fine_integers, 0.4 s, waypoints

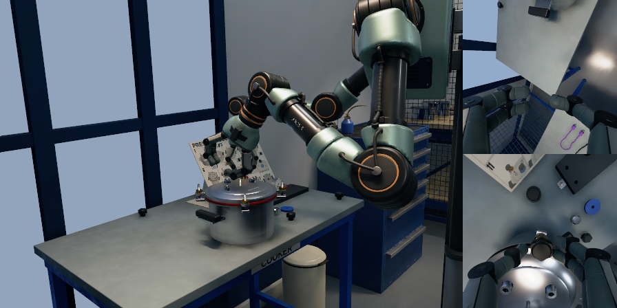R 622 -194 193, 0 0 -100, -80 -60 1, 35, tips 0 -26 145, 12 27 147, -12 26 147. L 438 282 319, 58 0 -81, -81 0 -58, 25, tips 0 22 130, 12 -20 131, -12 -20 130. Base. Camera -56 1112 556, 47 -86 -20, -88 -48 -4
62226,-19407,19334,28072,-13984,-10,3528,0,-2605,14548,1152,2664,14701,-1152,2603,14680,43789,28200,31920,-18653,18700,-6003,2483,0,2171,12991,1151,-2042,13052,-1152,-2002,13010,0,0,0

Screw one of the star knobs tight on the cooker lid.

61955,-19327,19334,31346,-583,5,4083,0,-2932,14546,1152,2876,14699,-1151,2793,14676,43718,28181,31943,-18814,18646,-6020,2483,0,2241,12989,1151,-2051,13044,-1152,-2010,13002,15,-50,1
